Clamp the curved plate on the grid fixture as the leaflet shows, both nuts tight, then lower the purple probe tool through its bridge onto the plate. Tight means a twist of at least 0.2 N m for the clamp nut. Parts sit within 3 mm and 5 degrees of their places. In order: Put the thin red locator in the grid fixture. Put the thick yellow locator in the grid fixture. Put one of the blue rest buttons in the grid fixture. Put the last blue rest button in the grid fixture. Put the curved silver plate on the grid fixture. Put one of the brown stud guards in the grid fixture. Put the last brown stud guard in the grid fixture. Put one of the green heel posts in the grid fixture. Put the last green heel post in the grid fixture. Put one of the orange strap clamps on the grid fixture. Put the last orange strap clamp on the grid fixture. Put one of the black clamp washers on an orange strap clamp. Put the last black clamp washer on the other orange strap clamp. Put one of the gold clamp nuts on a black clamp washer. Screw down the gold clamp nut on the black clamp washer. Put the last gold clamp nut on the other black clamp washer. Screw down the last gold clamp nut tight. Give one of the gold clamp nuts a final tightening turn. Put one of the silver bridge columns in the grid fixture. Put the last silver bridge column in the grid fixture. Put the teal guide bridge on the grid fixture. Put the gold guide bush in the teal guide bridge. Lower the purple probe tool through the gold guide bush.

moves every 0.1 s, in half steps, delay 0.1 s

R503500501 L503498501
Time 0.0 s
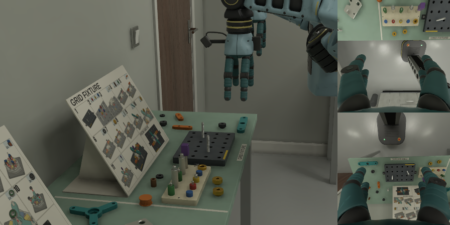C517 R561561619500600500472500404112t519434631i519566631m481566631r481434631e572526693 L536569535500600500528500596112t519566631i519434631m481434631r481566631e598527492

L500500500
L492506497504504500500e492518493
L477516493510508502500e480540485
L458532491515514504500e464568480
R503498501 L437548495517522503500e439586480
L421564507514532502500e416598487
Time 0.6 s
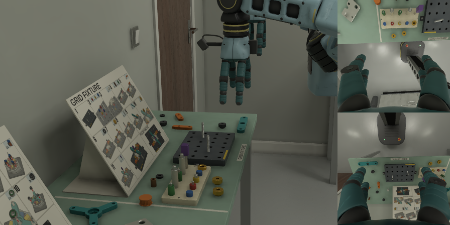C517 R561561619500600500472500404112t519434631i519566631m481566631r481434631e572526692 L533572534500600505531495595112t519566631i519434631m481434631r481566631e595532490

L409570524510542502500e395594499
L406570539499548503500e384574518
L410560548489550505500e384552532
Re499502498 L421548547483546506500e396530537
L438532541480538505500e416516538
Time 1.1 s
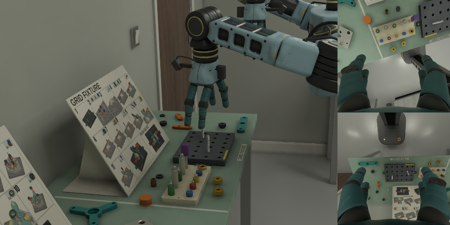C517 R560561619500600500472500404112t519434631i519566631m481566631r481434631e572525693 L515585538502599511556490582112t519566631i519434631m481434631r481566631e575549491

L456516528483528506500e441504531
L477506516e468498520
L492502506e488498508
hold
hold
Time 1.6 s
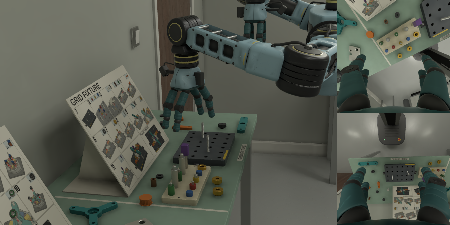C517 R561561619500600500472500404112t519434631i519566631m481566631r481434631e572525692 L506590544501600501571499571112t519566631i519434631m481434631r481566631e563551496

hold
hold
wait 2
L505496502498500501500
hold
hold
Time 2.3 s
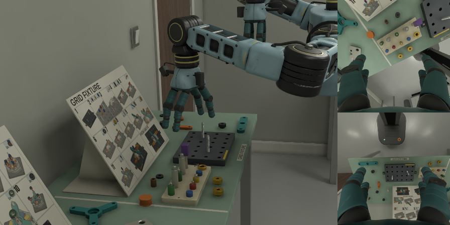C517 R561561619500600500472500404112t519434631i519566631m481566631r481434631e572526692 L506590543500600500571500571112t519566631i519434631m481434631r481566631e564551496

L504498503
L504498503
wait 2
R495506518e510496515 L504506500t500490500i500510500m500510500r500490500
R484516536e518494533 L504514500499500498500t500488500i500512500m500512500r500488500
R470528566e525506557 L506526499t500489500i500511500m500511500r500489500
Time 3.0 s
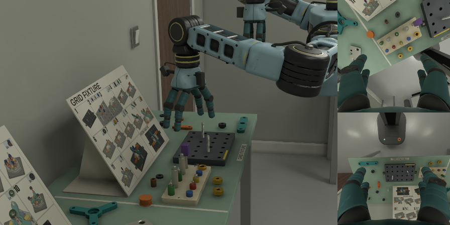C517 R560561620500600500472500404112t519434631i519566631m481566631r481434631e572525693 L506590543500600500571500571105t519560632i519439632m481439632r481561632e564551496

R457538590 L506534499496500497500t500489500i500511500m500511500r500489500
R445548611 L508546498496500495500t500489500i500511500m500511500r500489500
R438554625 L509556496496500495500t500489500i500511500m500511500r500489500
R435558631 L510568493493500495500t500489500i500511500m500511500r500489500
R436560633 L512574492493500495500t500489500i500511500m500511500r500489500
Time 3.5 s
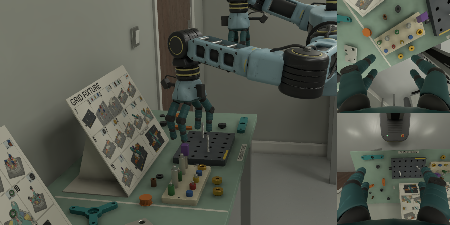C517 R549570640501600499472499404112t519434631i519566631m481566631r481434631e578531707 L507599543503600497571500571071t519543631i519455631m481455631r481545631e564552496

R436560633e547544566 L512578492493500495500t500489500i500511500m500511500r500489500
R434560634 L512578492493500495500t500488500i500511500m500511500r500489500
R432560635 L512572492493500495500t500488500i500512500m500512500r500488500
R434560634 L511566495496502495500t500494500i500512500m500512500r500488500
R437556626 L509554496496502495500t500495499i500506499m500506499r500494499
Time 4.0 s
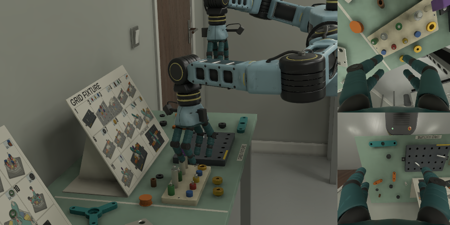C517 R535583667501600499472499404112t519434631i519566631m481566631r481434631e587541721 L509615541508599492571500571037t519525632i519472632m481472632r481528632e564555496

R444550614 L507544497
R457540590 L507534497496500497500t500494499i500507498m500507498r500493498
R470528566 L505528497t500501500i500501500m500501500r500499500
R483516539 L505522497t500497499i500507498m500507498r500493498
R492506520 L504516500t500502501i500499501m500499501r500501501
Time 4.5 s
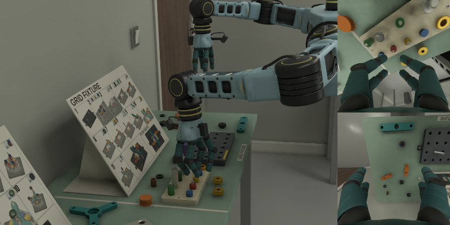C517 R525592687501600499472500404112t519434631i519566631m481566631r481434631e591546725 L510624540510599490571500570025t519521631i519479630m481479630r481521630e563557496

L503510501
L503508501
L503506501
L503504501
L503502501
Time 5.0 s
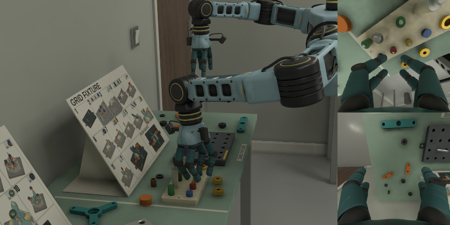C517 R525592688500600500472500404112t519434631i519566631m481566631r481434631e591547725 L510626540510599490571500570027t519522632i519479631m481479631r481521631e562557497

L503502501
hold
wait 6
R504498500
hold
hold
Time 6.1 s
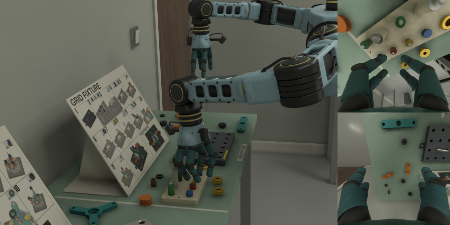C517 R525592688500600500472500404112t519434631i519566631m481566631r481434631e591547725 L510627540510599490571500570027t519522632i519479631m481479631r481521631e562557497

hold
L500502500
L499506498
L501520497
L502532499
L503536501
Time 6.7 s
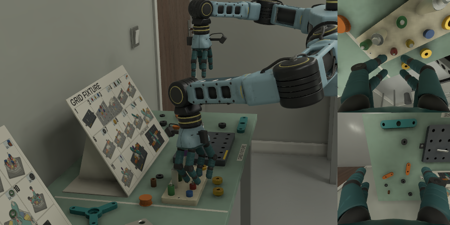C517 R525592688500600500472500404112t519434631i519566631m481566631r481434631e591547725 L510628540510599490571500570027t519522632i519479631m481479631r481521631e562558497

L503530501
L503518501
hold
L503502501501500502500
hold
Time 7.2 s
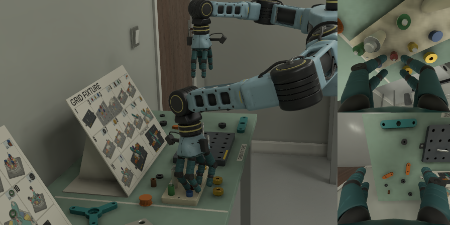C517 R525592688500600500472500404112t519434631i519566631m481566631r481434631e591547725 L510633540510599490571500570027t519522632i519479631m481479631r481521631e561559497

hold
hold
Lt500494500i500505500m500505500r500495500
L501500502
Lt500494500i500506500m500506500r500494500
Lt500495500i500506500m500506500r500494500
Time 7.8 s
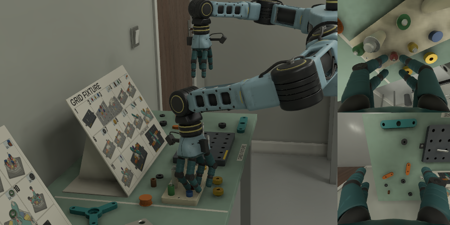C517 R525592688500600500472500404112t519434631i519566631m481566631r481434631e591547725 L510634540510599490571500570020t519517632i519482631m481482631r481518631e562559497

Lt500496499i500505499m500505499r500495499
Lt500493497i500509497m500508497r500492497
Lt500491496i500513494m500510495r500490495
L503496501t500493497i500512495
L503486501t500493497i500513495
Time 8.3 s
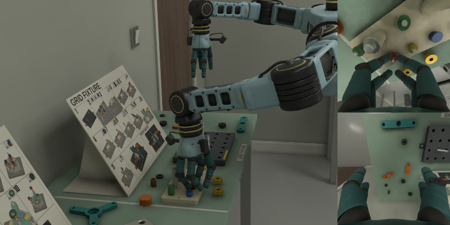C517 R525592688500600500472500404112t519434631i519566631m481566631r481434631e591547725 L510634540510599490571500570013t519514631i519485631m481491629r481509629e561559497

L503470501t500492497i500513495
L503448505
L505428515e497482499
L507412546500504500500e482480509
L511406583500510500500e461488525
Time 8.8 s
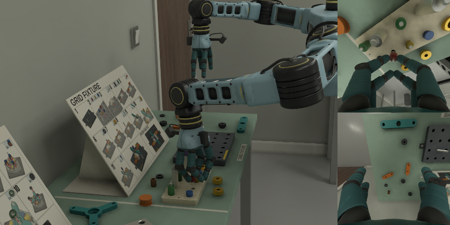C517 R525592688500600500472500404112t519434631i519566631m481566631r481434631e591547725 L510627541509599490571500570013t519514631i519485631m481493628r481507628e562557497

R504500503 L514418622499514498500e432496548
L519440649499516498500
L520466666499518498500
L521486672500518500500
L522502674500520500500
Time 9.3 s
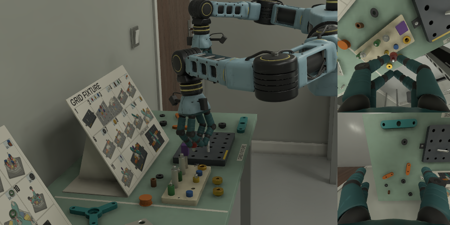C517 R525592688500600500472500404112t519434631i519566631m481566631r481434631e591547725 L512612564509599489577500564013t519514631i519485631m481493628r481507628e550556506

L524514673502520499500
L524524673502520499500e427514639
L522534669503518501500e442518646
L521544659501518502500
L520550642503516501500
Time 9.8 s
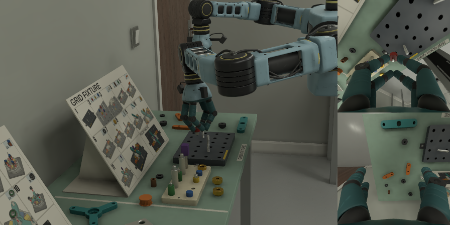C517 R525592688500600500472500404112t519434631i519566631m481566631r481434631e592547725 L516615599508599487585500552013t519514631i519485631m481493628r481507628e533560533

L516552608503512501500
L511548573504508503500
L506540539
L503530516
L502522504
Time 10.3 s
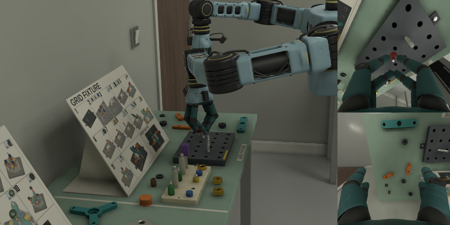C517 R525592689500600500472500404112t519434631i519566631m481566631r481434631e592547725 L519625621507599487589500545013t519514631i519485631m481493628r481507628e530564553

hold
L501506497
hold
hold
hold
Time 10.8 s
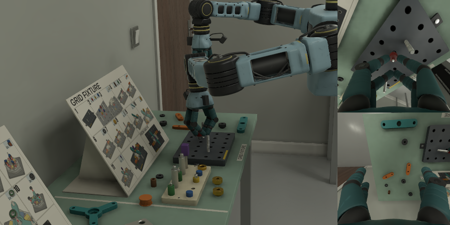C517 R525592689500600500472500404112t519434631i519566631m481566631r481434631e592547725 L519628622506599488589500545013t519514631i519485631m481493628r481507628e530566553

hold
hold
hold
L500500496
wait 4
L505502496
L508506494
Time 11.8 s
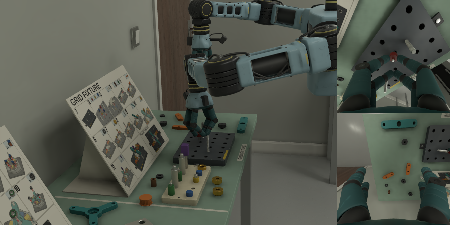C517 R525592689500600500472500404112t519434631i519566631m481566631r481434631e592547725 L519628621506599488589500545013t519514631i519485631m481493628r481507628e530566553

L508512494
L505514496
L503514496
L501510497
hold
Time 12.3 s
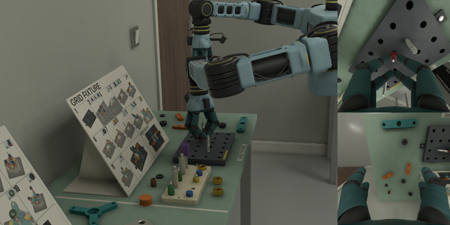C517 R525592689500600500472500404112t519434631i519566631m481566631r481434631e592547725 L520630621506599488589500545013t519514631i519485631m481493628r481507628e530567552

hold
hold
L501504497
L501510497
L501512497
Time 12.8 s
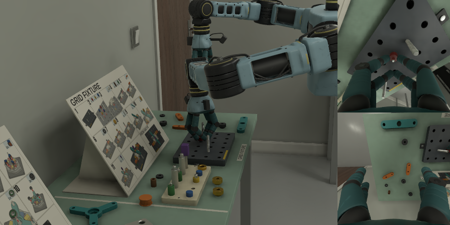C517 R525592689500600500472500404112t519434631i519566631m481566631r481434631e592547725 L520631621506599488589500545013t519514631i519485631m481493628r481507628e530567552

L502510499500500500500
hold
Lt500493498i500514494
hold
hold
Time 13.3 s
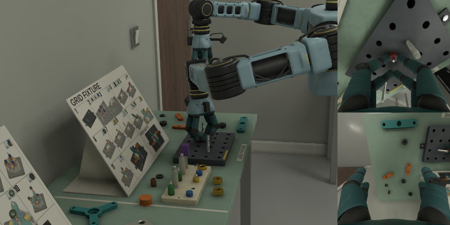C517 R525592689500600500472500404112t519434631i519566631m481566631r481434631e592547725 L520633621506599488589500545013t519514631i519485631m481493628r481507628e531568553

Lt500496498i500506497m500502499r500498499
L501498497t500499500i500499500m500501500r500501500
Lt500502500i500497500m500498500r500502500
L501494497t500504500i500496500m500496500r500504500
L501482497t500506499i500494500m500491501r500508501
L502466495t500506499i500496500m500490502r500510502
L502448486500494500500t500503500m500491502r500509502
